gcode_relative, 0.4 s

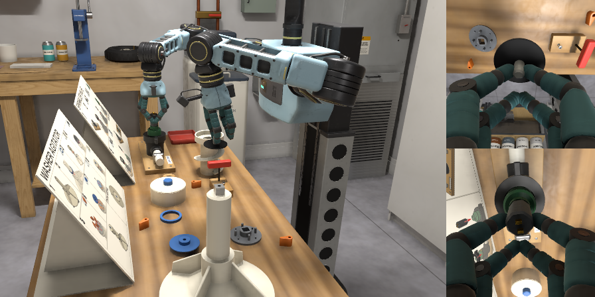R 495 -99 155, 0 1 -100, -100 6 1, 21, tips 19 -19 130, 19 18 130, -19 4 130, -19 -6 130. L 372 320 230, -21 0 -98, 0 -100 0, 6, tips 19 9 130, 19 -13 130, -19 -7 130, -19 4 130. Base. Camera 636 1230 568, -26 -89 -37, -96 27 2

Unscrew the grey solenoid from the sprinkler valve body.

T1 G91 G1 X-4.8 Y-0.9 Z0.3 A-0.5 B-0.2 C16.2 S6.0
T2 G91 G1 X0.0 Y0.0 Z0.0 A0.0 B0.0 C0.0 S0.0
